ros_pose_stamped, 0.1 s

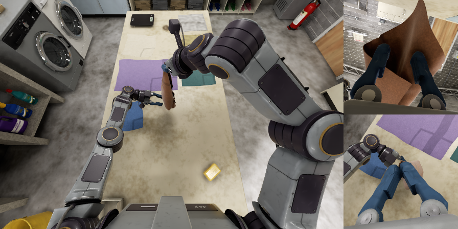R 516 18 1219, 49 51 -71, 71 -70 0, 0. L 530 64 946, -8 -95 -31, 100 -8 0, 30. Base. Head 0 69. Camera 216 0 1530, 36 0 -93, 0 -100 0
right_pose: {position: {x: 0.5158, y: 0.0176, z: 1.2193}, orientation: {x: -0.852, y: -0.357, z: -0.353, w: 0.150}}
right_gripper: {position: 0.0000}
left_pose: {position: {x: 0.5297, y: 0.0645, z: 0.9462}, orientation: {x: 0.594, y: 0.547, z: -0.432, w: 0.401}}
left_gripper: {position: 0.0297}
base: {forward: 0.0000, left: 0.0000, turn_left: 0.000}
head: {pan: 0.002, tilt: 1.200}

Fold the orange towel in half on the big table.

right_pose: {position: {x: 0.5159, y: 0.0174, z: 1.2194}, orientation: {x: -0.852, y: -0.358, z: -0.353, w: 0.150}}
right_gripper: {position: 0.0003}
left_pose: {position: {x: 0.5302, y: 0.0643, z: 0.9462}, orientation: {x: 0.595, y: 0.547, z: -0.433, w: 0.400}}
base: {forward: -0.0002, left: -0.0001, turn_left: 0.000}
